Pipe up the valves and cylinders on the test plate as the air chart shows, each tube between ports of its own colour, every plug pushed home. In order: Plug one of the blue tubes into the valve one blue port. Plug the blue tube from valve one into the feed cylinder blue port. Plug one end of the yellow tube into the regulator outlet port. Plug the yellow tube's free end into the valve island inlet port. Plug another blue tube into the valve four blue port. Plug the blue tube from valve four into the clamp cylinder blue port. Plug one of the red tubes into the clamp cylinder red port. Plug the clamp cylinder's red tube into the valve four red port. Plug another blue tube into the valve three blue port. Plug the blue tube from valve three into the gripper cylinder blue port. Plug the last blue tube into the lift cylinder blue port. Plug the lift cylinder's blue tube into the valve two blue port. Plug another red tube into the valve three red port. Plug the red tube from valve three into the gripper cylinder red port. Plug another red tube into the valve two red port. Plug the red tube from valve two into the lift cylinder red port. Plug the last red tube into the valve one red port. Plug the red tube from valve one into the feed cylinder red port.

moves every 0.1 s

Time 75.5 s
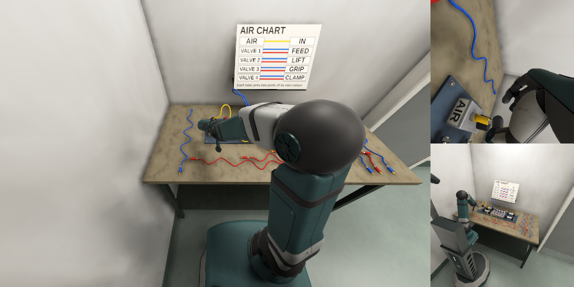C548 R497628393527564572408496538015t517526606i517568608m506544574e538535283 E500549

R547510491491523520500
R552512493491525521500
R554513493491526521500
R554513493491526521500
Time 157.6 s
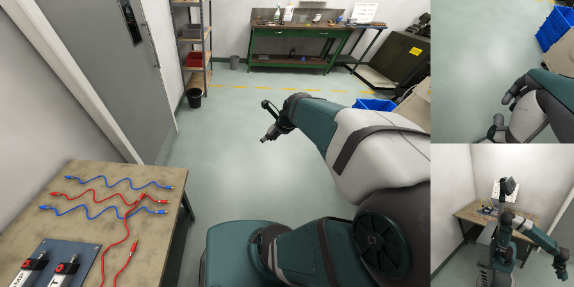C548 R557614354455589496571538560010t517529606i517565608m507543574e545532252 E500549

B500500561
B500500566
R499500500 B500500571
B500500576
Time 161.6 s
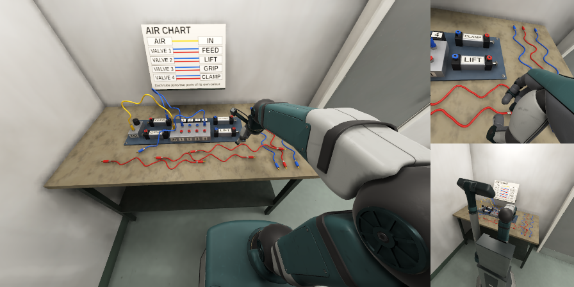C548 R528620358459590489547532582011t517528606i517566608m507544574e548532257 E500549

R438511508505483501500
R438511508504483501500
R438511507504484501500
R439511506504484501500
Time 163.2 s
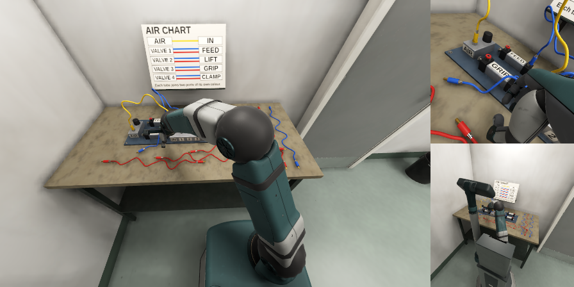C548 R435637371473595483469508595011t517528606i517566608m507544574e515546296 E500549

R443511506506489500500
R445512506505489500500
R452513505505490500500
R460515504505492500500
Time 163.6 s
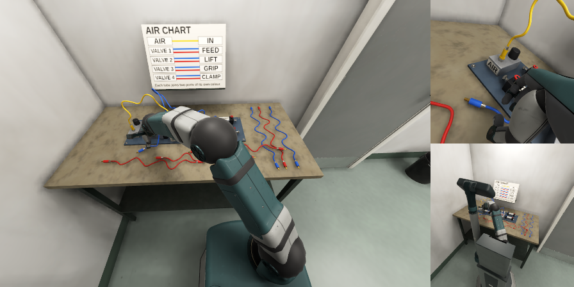C548 R413642373477596485454503589011t517528606i517566608m507544574e502557302 E500549

R472516503503494501500
R483516501502497500500
R492510500
hold
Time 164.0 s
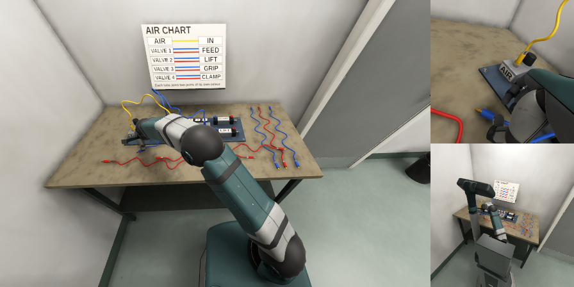C548 R405648374478597487449500586011t517528606i517566608m507544574e497564305 E500549

R500500500501500501500
hold
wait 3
R501499500
hold
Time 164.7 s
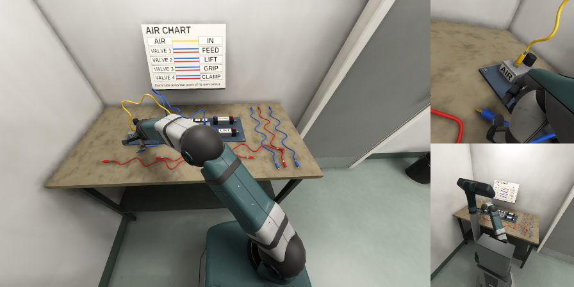C548 R405647374477597488449499586011t517528606i517566608m507544574e497564305 E500549

hold
hold
R499507500
R498513500
R497517500
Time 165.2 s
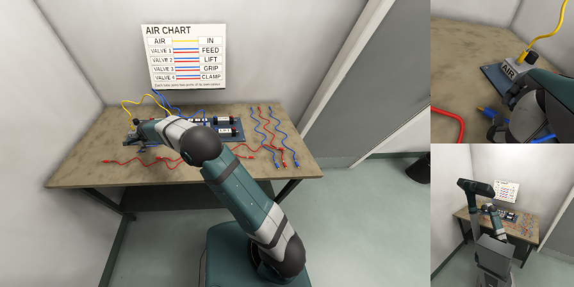C548 R404651374477596488449499586011t517528606i517566608m507544574e496565305 E500549

R497517500
R498513500
R499510500500500500500
R500505499
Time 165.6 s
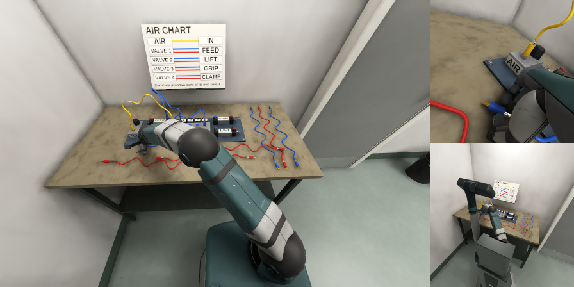C548 R404656374477596487449499586011t517528606i517566608m507544574e494568306 E500549

hold
hold
hold
Rt500505500i500495500
hold
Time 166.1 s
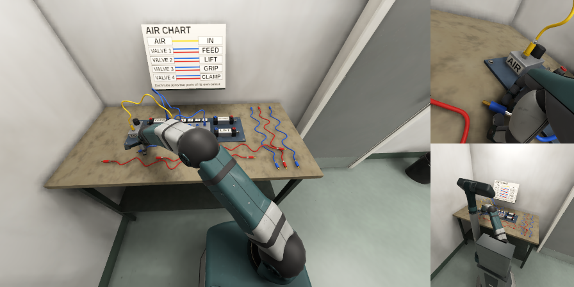C548 R404656374477596487449499586010t517529606i517565608m507544574e494568306 E500549

Ri500495500
Ri501495500
Ri501495500
Rt500501500i501495500
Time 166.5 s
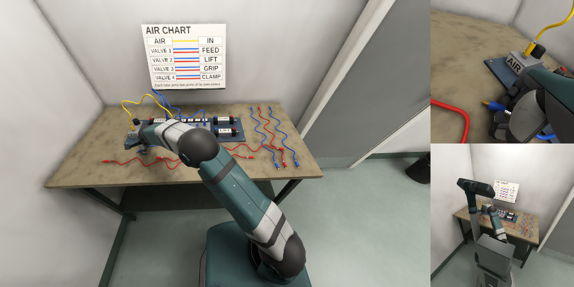C548 R404656374477596487449499586003t517533606i519559608m507544574e494568306 E500549

Rt500502499i500497498m500500499
Rt502511494i502490493m500500497
Rt503519488i504483487
Rt503520487i504482487m500500497
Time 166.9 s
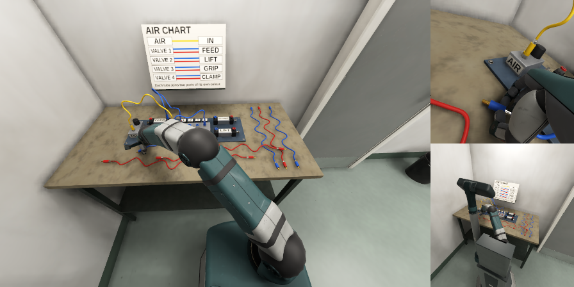C548 R404656374477596487449499586000t518535605i519557606m507544572e494568306 E500549

Rt503521487i504481488m500500497
Rt502521488m500500497
Rm500500497
Rm500500497
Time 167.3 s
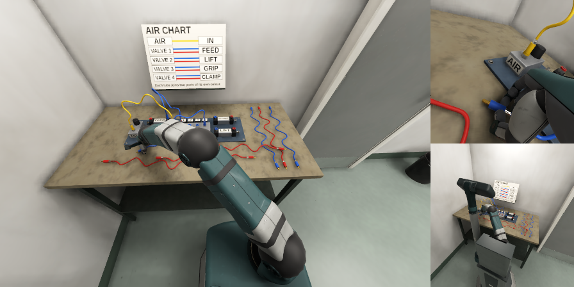C548 R404656374477596487449499586000t518535606i519557607m507544568e494568306 E500549

hold
Rm500500497
R500499500
R500493500
R500485500t503520487m500501498
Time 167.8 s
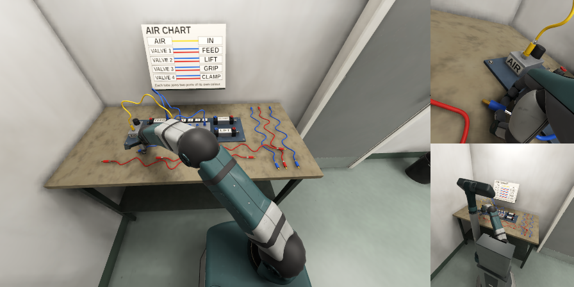C548 R404655374477596487449499586000t518535606i519557607m507544565e494567306 E500549

R501478500
R501475500
R500477500
R499482500
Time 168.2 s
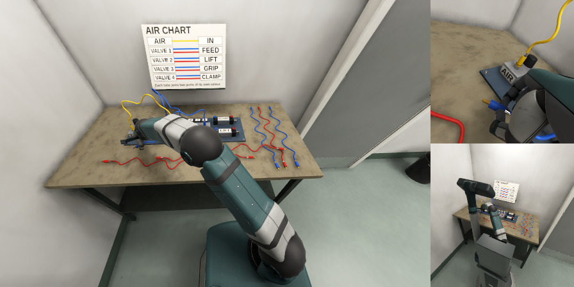C548 R404646374477596487449499586000t518535606i519557607m507545563e496564304 E500549

R500490500
hold
hold
hold
R506492499501498499500
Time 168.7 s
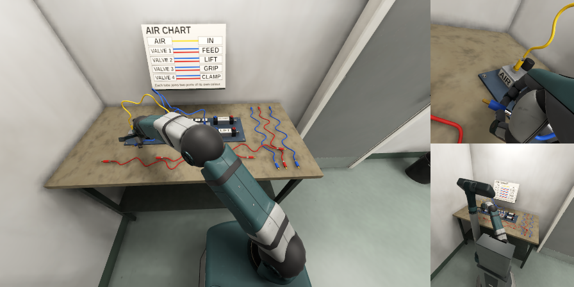C548 R404644374477596487449499586000t518535606i519557607m507545563e497563304 E500549

R515482499503496498500
R530477498507493496500
R543478499510491494500
R551479501513490493500
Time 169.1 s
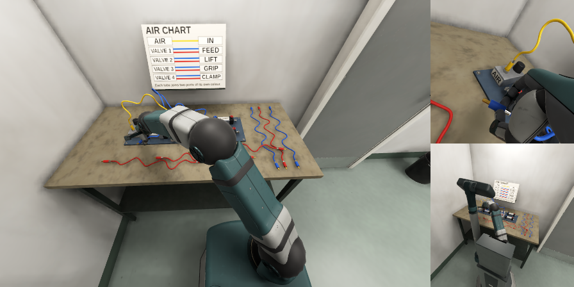C548 R415636374483598495442494581000t518535606i519557607m507545563e505554300 E500549

R554480504514489493500
R554481507515490492500
R554481510515490491500
R554482514515491490500
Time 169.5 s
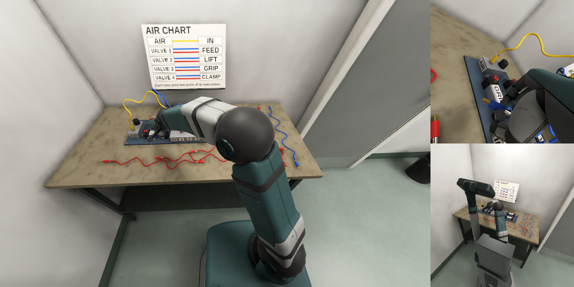C548 R437628377492599514430485569000t518535606i519557607m507545563e518543293 E500549

R554483517515492490500
R553485520515493489500
R552486523515494489500
R551487527515494488500
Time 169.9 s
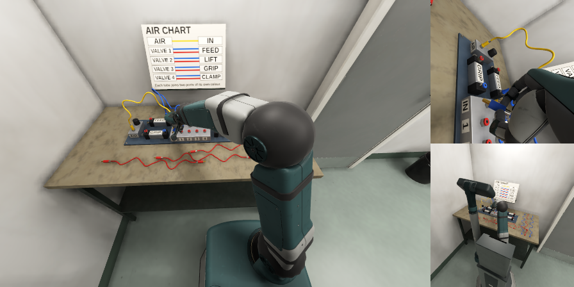C548 R458621385504594535420482558000t518535606i519557607m507545563e528538288 E500549

R550490530516495487500
R548492533515496487500
R547495535515497487500
R545499538514497486500
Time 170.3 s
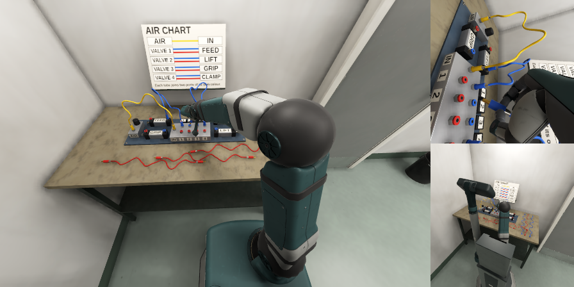C548 R475618396515584552415484549000t518535606i519557607m507545563e533537288 E500549

R544503540513498486500
R540507543512499487500
R537511544512499487500
R533515543510499488500
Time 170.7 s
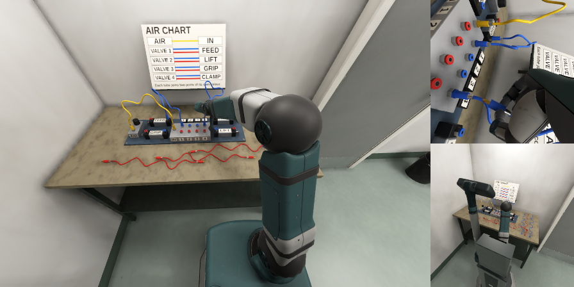C548 R494619416529567568410494544000t518535606i519557607m507545563e534541297 E500549

R528518540508500490500
R522518534506501493500
R517518528504501495500t503521486i505479486
R513515522
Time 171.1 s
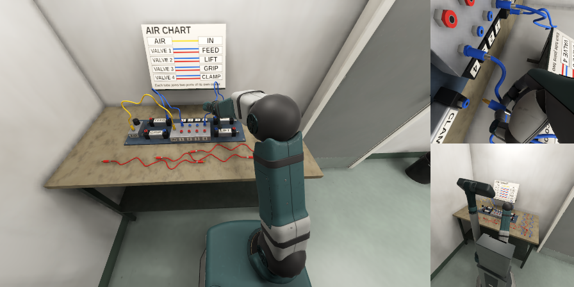C548 R503626430536557574410500544000t518535606i519557607m507545563e533547308 E500549

R509513516502501499500
R505508509
hold
R501500501
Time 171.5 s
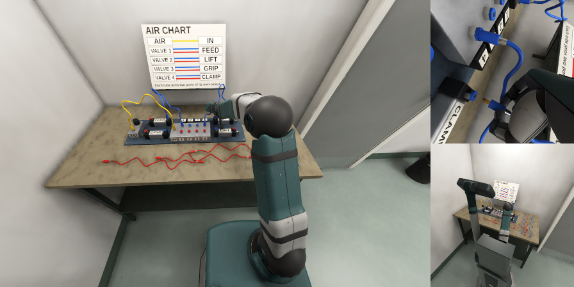C548 R506630434537556574411500545000t519535606i519557607m507545563e533550313 E500549

R501500500500500500500
hold
hold
R500505501
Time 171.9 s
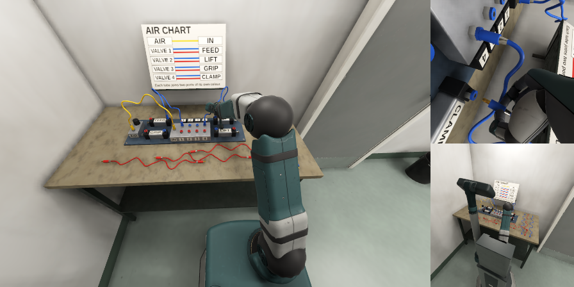C548 R506630434537556574411500545000t519535606i519557607m507545563e533550313 E500549

R500510501
R500512501
R500510500
R500506500
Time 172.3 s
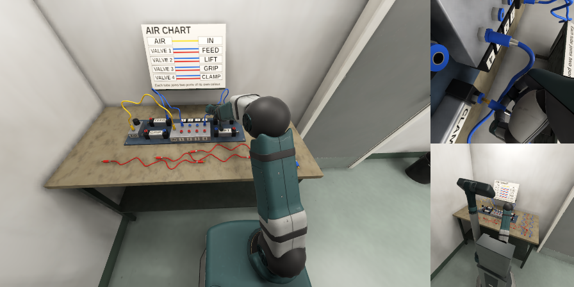C548 R506634435537556574411500545000t519535606i519557607m507545563e532552314 E500549

hold
R499502498
R498502496
R498503495
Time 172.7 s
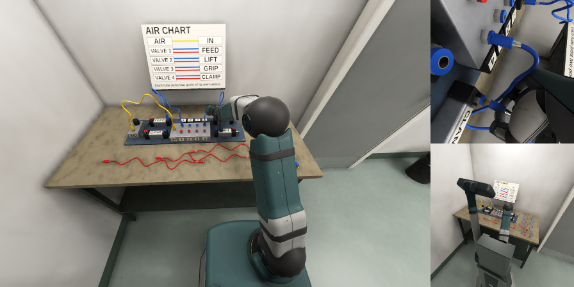C548 R505634434537556574411500545000t518535606i519557608m507545563e532552314 E500549

R498503495
R498503496499499499500
hold
hold
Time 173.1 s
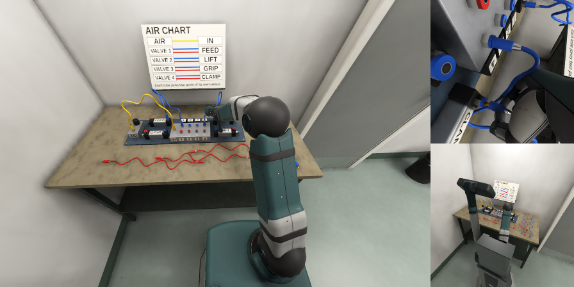C548 R505634433537556574410500544000t518535606i518557608m507545563e532551314 E500549

R500502498500500500500t503522485i505478484
hold
hold
R500507498
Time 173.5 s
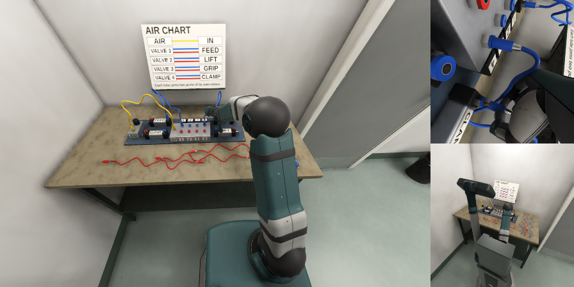C548 R505634433537555575410500544000t518535606i518557608m507545563e532551314 E500549

R500512498
R501515497
R501516497
hold
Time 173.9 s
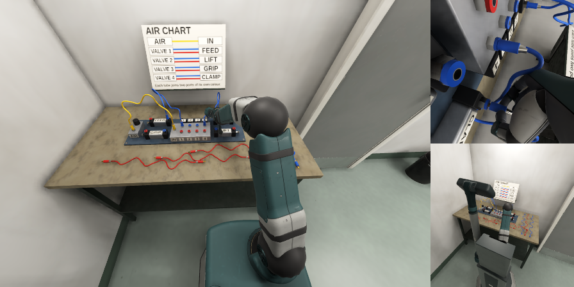C548 R504637433536555575410499544000t516536606i518557608m507545563e532552315 E500549

hold
hold
hold
hold
R501503499
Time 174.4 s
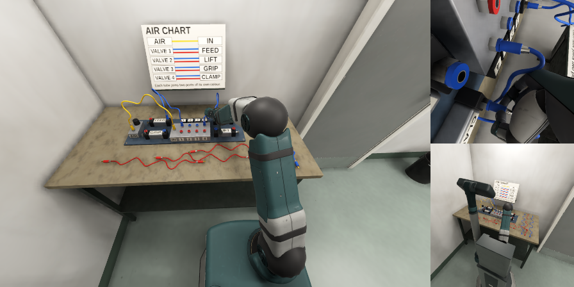C548 R504637433536556575410499544000t516536606i518557608m507545563e532552315 E500549

R500498499
hold
R501498500
hold
